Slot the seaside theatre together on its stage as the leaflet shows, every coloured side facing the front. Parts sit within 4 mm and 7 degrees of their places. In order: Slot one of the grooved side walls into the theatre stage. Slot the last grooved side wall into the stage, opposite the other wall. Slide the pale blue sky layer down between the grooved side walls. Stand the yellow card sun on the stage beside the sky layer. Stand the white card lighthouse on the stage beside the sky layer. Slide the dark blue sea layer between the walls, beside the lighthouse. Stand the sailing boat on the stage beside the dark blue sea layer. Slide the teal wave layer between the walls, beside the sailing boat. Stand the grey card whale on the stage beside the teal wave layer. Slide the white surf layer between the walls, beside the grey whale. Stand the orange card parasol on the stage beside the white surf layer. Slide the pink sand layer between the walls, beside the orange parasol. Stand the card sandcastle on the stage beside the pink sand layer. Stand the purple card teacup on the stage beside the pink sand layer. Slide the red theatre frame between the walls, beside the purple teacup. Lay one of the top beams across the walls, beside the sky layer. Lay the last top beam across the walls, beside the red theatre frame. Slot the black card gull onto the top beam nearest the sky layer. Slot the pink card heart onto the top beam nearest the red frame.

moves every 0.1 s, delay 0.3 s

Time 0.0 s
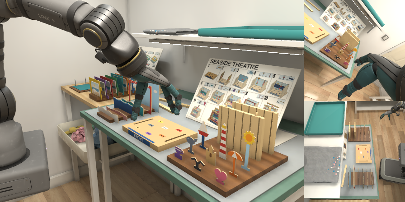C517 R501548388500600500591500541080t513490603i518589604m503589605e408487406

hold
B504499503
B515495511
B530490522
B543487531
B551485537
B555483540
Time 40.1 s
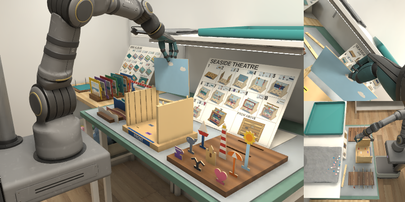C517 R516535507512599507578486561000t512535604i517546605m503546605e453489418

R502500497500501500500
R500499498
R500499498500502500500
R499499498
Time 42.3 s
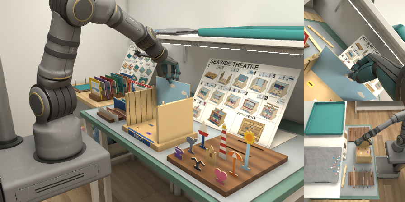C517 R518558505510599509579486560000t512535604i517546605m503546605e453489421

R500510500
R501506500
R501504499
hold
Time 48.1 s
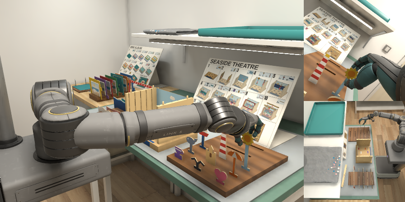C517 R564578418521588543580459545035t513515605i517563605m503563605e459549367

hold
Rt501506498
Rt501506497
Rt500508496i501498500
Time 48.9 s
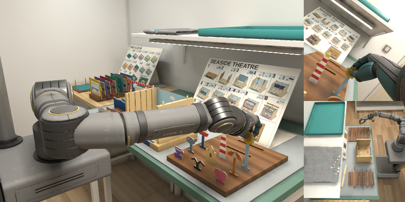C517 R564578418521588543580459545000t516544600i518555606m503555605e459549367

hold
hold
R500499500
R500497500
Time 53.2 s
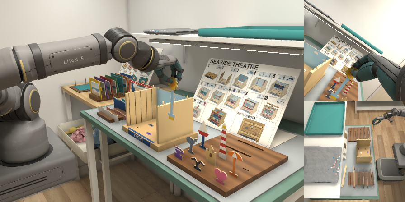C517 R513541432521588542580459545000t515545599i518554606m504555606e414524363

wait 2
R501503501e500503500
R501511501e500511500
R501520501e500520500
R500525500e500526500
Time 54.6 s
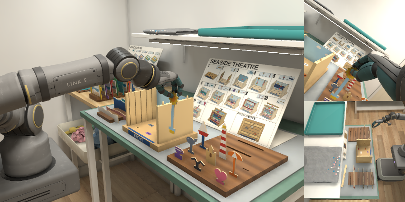C517 R513552432521588542580459545000t515545599i518554606m504555606e414535363

R504474530501500500500
R505470542502500499500
R503470553
R501472559502500499500
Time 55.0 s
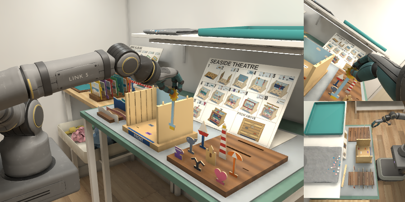C517 R513549435521588542580459545000t514545599i518554606m504555606e415533364

R498477563502500499500
R496484565503500499500
R494494566503501499500
R491503565503501499500t499499501i499499500m499499499
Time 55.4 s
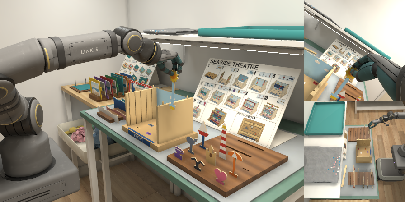C517 R514539453522587544579458544000t514545599i518554606m504555606e421522372

R489515563503500498500t499498501i499498499m498499497
R487524560503500498500t499498501i498497499
R487535555503500499500i499495498m499498496
R488540550503500499500t500501499i500494499m500498498
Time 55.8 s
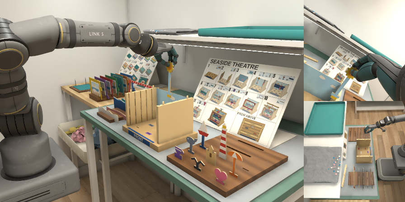C517 R512537476523586547579456542000t514544600i518555606m504555606e424509386

R491539539503500499500t501504498i501494499m501498501
R493534530
R494529523502501499500
R495528522503501498500
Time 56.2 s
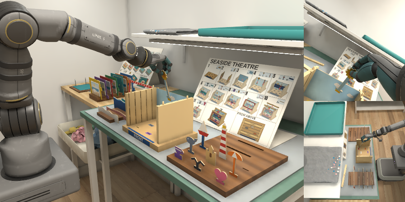C517 R508549495524584549578454541000t513541601i517553605m502554603e422500406

R495531522
R496534520502500499500
R497533516
R498527511
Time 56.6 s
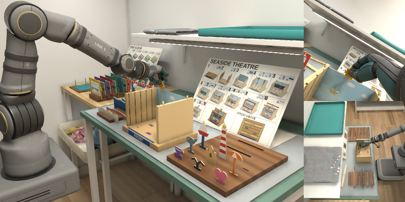C517 R505559504525581552578451539000t514541601i518552605m503554605e422497422

R499521506
R500516502
R500513500
R500509500
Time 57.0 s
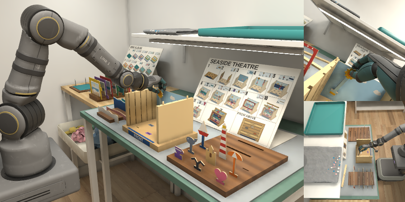C517 R505570510526581553578450538000t514541601i518552605m503554605e430500425

R500505500
hold
hold
hold
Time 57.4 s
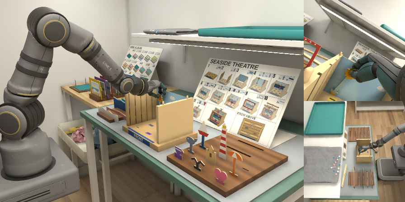C517 R504574510526581553578450539000t514541601i518552605m503554605e434501426

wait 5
R501500499
hold
hold
hold
R501497500497501501500
R502495500493502502500
R502493501491502503500
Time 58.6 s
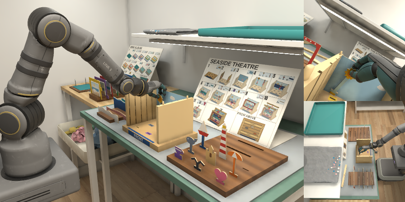C517 R504575510526581553578450539000t514541601i518552605m503554605e434502426

R501492501491502504500
R500495501494501503500
R500498501
hold
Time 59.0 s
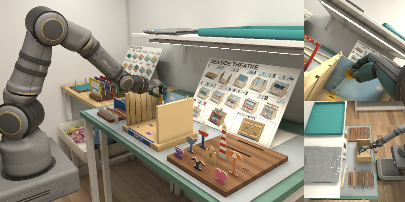C517 R505574510525584548579454540000t514541601i518552605m503554605e432501428

R501502500
hold
hold
hold
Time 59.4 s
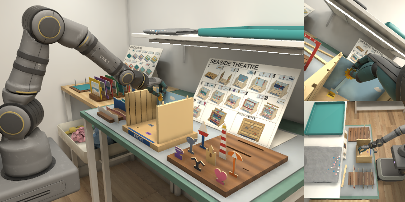C517 R505573510523587543581458542000t514541601i518552605m503554605e430500429

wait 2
R500500499
R499501499
R498502499
R499502500
R500502500
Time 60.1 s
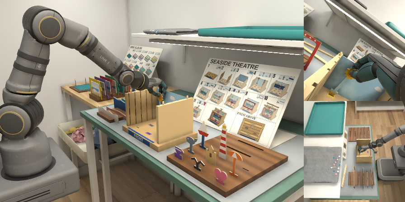C517 R505573510523587543581458542000t514541601i518552605m503554605e430500429

R501502500
R501502499
R501502499499500500500
R501502500498499500500
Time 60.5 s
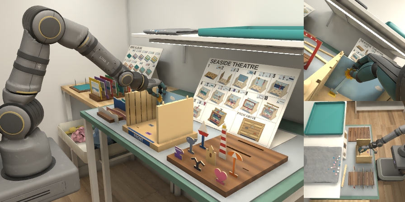C517 R504574510523587543581458542000t514541601i518552605m503554605e430500429

R500502502497499499500
R500503504496499498500
R499503505495499498500
R499503506495499498500
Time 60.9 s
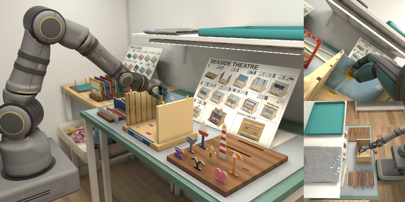C517 R504575510523588542581459542000t514541601i518552605m503554605e430500429

R498503505496500498500
R499503504497500498500
R499503503t501505498i500502500m501502501
Rt502508497i499503500
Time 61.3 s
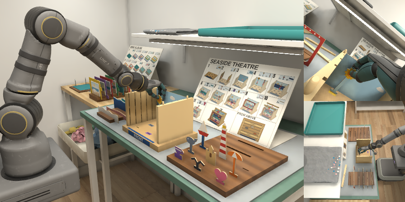C517 R504576511524589538579459546000t514541601i518552605m503554605e430500432

Rt502510495m501503501
R501501500t502510495i499500499
Rt502508495i500497499m500500499
Rt501505497i501493499m499497499
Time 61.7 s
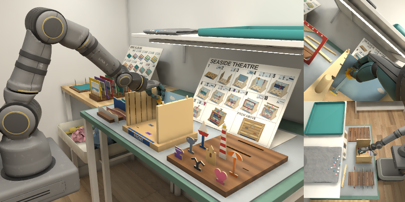C517 R503577512526590535578459547000t514543601i518555606m504555606e430501433

Rt498490505i501501500m499499499
Rt496475507m499499499
Rt496472506i500504499m499500498
Rt497477503i500502500m500501499
